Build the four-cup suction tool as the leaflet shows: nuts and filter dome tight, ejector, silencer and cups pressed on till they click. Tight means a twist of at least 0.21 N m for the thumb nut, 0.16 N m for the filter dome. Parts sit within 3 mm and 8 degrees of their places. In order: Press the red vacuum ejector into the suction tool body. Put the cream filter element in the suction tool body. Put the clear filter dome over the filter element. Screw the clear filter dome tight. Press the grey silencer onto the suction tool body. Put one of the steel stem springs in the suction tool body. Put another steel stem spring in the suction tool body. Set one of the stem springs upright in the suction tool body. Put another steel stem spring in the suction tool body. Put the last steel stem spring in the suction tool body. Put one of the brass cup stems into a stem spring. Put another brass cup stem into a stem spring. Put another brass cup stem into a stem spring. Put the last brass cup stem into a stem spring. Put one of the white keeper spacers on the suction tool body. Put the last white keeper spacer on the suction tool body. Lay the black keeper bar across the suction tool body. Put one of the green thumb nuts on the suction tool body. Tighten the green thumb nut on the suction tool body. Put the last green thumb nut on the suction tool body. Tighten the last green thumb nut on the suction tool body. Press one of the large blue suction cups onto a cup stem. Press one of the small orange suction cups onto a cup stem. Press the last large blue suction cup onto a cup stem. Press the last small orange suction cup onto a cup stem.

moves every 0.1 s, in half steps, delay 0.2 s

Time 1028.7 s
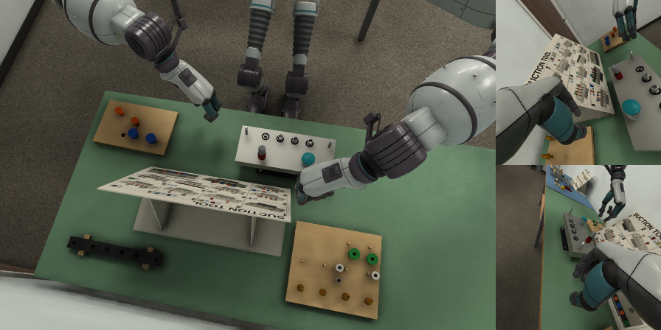C569 R459719384500600500574500432032t521532653i534584655m509585654e350675471 L533705309499599488599502514010t522464653i523420655m509446593e643652391

L536498408493522497500
L538500409493520497500
L538502409493520497500
L536504412491520498500
L533508414491520498500
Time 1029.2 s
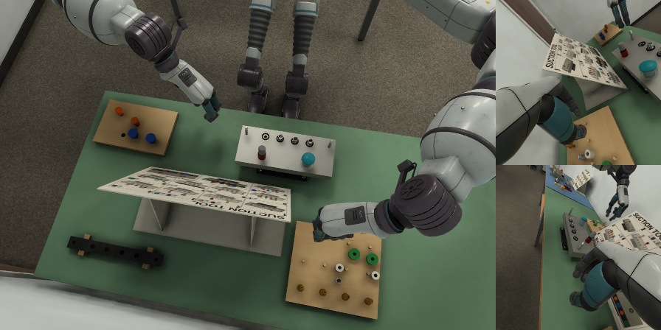C569 R459719384500600500574500432032t521532653i534584655m509585654e350675471 L543705286497599484600502495010t522464653i523420655m509446593e630656382

L528514421493518497500
L519526439495512497500
L509538460497506496500
L502548477
L497550484
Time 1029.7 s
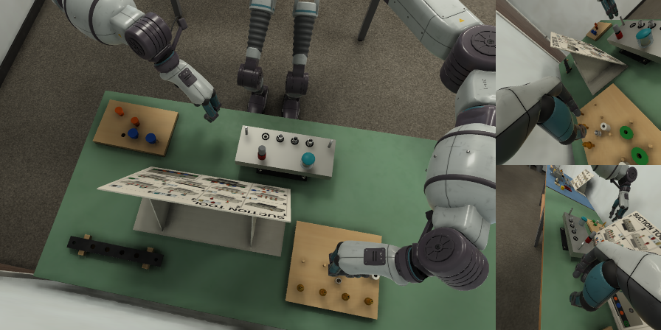C569 R459719384500600500574500432032t521532653i534584655m509585654e350675471 L548710268495598480598501482010t522464653i523420655m509446593e614661374

L496546489
L498536488
L499522492
hold
hold
